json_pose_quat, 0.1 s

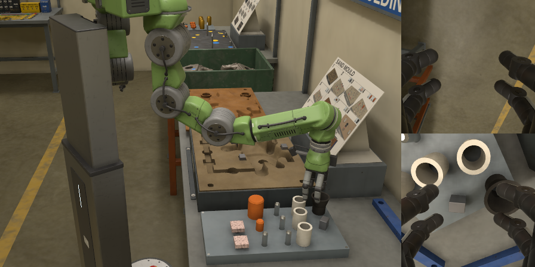R 396 -525 142, 0 0 -100, 86 51 0, 59, tips 19 -38 147, 18 37 146, -18 37 147, -18 -37 146. L 201 560 195, 0 0 -100, -95 32 0, 63, tips 18 39 147, 18 -39 147, -18 -39 147, -18 39 146. Base. Camera -530 -1279 891, 50 75 -43, 83 -56 0
{"right": {"position": [0.396, -0.525, 0.142], "rotation": [0.000, 0.494, 0.870, -0.001], "gripper": 0.059, "thumb": [0.019, -0.038, 0.147], "index": [0.018, 0.037, 0.146], "middle": [-0.018, 0.037, 0.147], "ring": [-0.018, -0.037, 0.146]}, "left": {"position": [0.201, 0.560, 0.195], "rotation": [0.000, 0.584, -0.812, 0.000], "gripper": 0.063, "thumb": [0.018, 0.039, 0.147], "index": [0.018, -0.039, 0.147], "middle": [-0.018, -0.039, 0.147], "ring": [-0.018, 0.039, 0.146]}, "base": [0.000, 0.000, 0.000]}

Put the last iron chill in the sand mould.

{"right": {"position": [0.399, -0.544, 0.140], "rotation": [0.003, 0.509, 0.861, 0.001], "gripper": 0.047, "thumb": [0.019, -0.034, 0.147], "index": [0.018, 0.031, 0.146], "middle": [-0.018, 0.031, 0.147], "ring": [-0.018, -0.031, 0.146]}, "left": {"rotation": [0.001, 0.584, -0.812, -0.001], "index": [0.018, -0.040, 0.147], "ring": [-0.018, 0.039, 0.147]}}
